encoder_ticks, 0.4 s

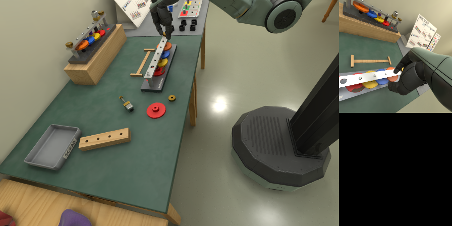R joints -9 21 104 -28 -100 40, 659 6 968, -1 0 -100, 73 -68 -1, 18, tips 19 31 149, 20 82 150, 8 53 89, -13 48 80. Torso joints 680. Base. Camera 450 665 1310, 24 -58 -78, -97 -20 -15
1947,2292,3235,1725,911,2507,18,19,31,149,20,82,150,8,53,89,-13,48,80,680,0,0,2048

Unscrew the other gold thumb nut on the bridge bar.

1976,2338,3166,1657,864,2627,19,19,30,149,20,82,150,8,53,89,-13,48,80,680,0,0,2048
